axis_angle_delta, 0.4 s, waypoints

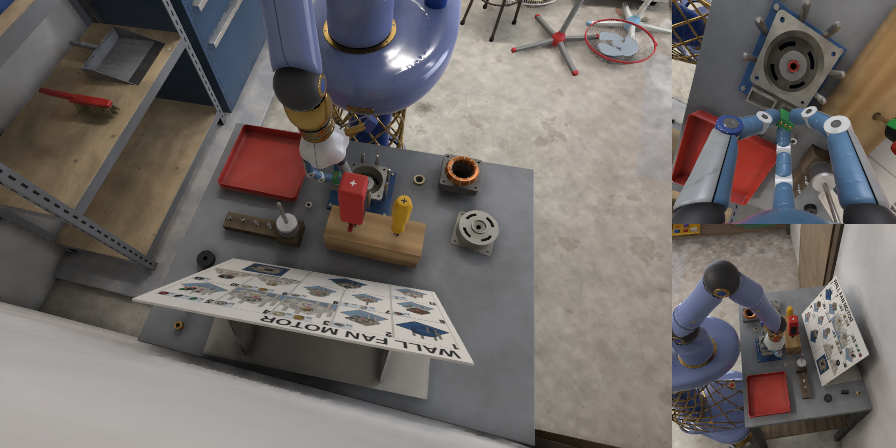R 375 17 85, -9 14 -99, 100 -2 -9, 13, tips 0 -14 146, 13 8 146, -13 7 146. Base. Camera 760 140 688, -41 -14 -90, -23 97 -5

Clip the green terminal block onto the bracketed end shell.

position: 0.1 0.2 -0.5; rotation: -0.69 -0.02 0.73 2.1; gripper: 0.0; thumb: 0.0 0.4 -0.2; index: -0.6 -0.3 -0.3; middle: 0.8 -0.2 -0.3
base: 0.0 0.0 0.0
